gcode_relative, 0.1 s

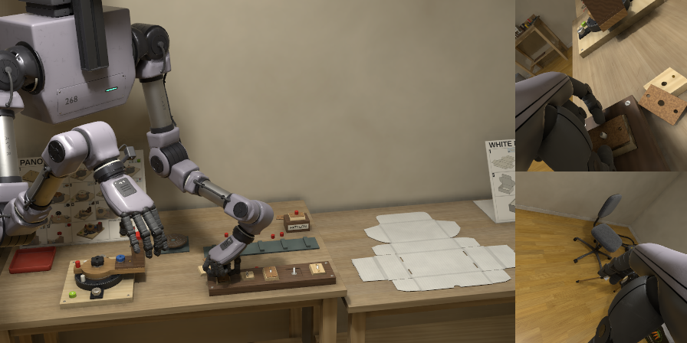R 488 -203 1243, 0 0 -100, 100 0 0, 96, tips 15 -12 123, 26 105 124, 5 106 125, -16 106 122, -40 102 103. L 299 215 873, -1 0 -100, 54 84 -1, 15, tips 16 -25 109, 23 -65 110, 5 -44 65, -12 -42 57, -28 -39 52. Base. Camera 1451 -933 1879, -61 69 -38, 76 65 -2

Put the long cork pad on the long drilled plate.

T2 G91 G1 X0.4 Y-0.3 Z-0.7 A0.0 B0.0 C0.0 S0.0
